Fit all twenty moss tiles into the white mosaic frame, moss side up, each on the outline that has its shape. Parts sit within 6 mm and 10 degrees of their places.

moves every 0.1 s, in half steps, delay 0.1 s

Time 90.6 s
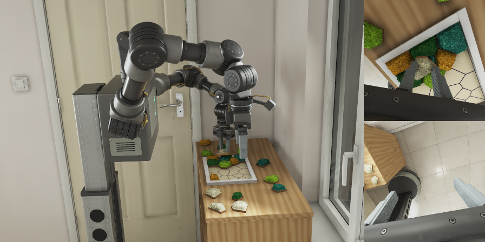C518 R537618545500600500495500400110e473536540 L546707764500600500581500441030e507612802

L550504392500398500500e578516422
L552504393500398500500e576514414
L553502391500398500500e574500405
L549500400500406500500e561502411
L542498415498420499500e550500420
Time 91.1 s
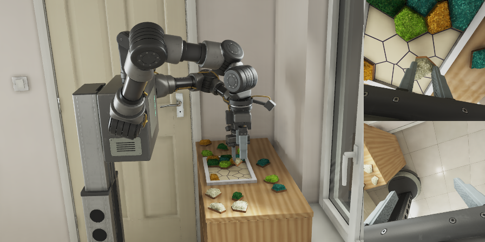C518 R537618545500600500495500400110e473536540 L560708734500600500595500531030e529615779

L528512439498444499500e531498442
L516520465500466500500e518504462
L507516486500482500500
hold
hold
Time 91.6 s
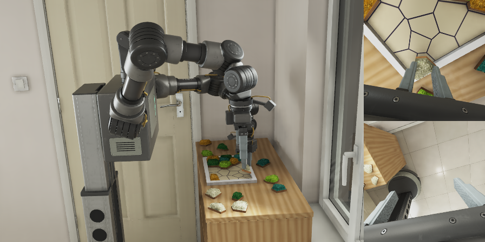C518 R537619545500600500495500400110e473536540 L567711720500600500572500570030e537616765

hold
L499504502
L500508500
L500514500
L499518502
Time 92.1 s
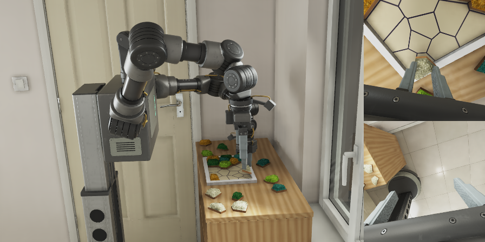C518 R537618545500600500495500400110e473536540 L567712720500600500571500571030e537616765

L499520502
L500518500
L504514498
L507512500
L506510502
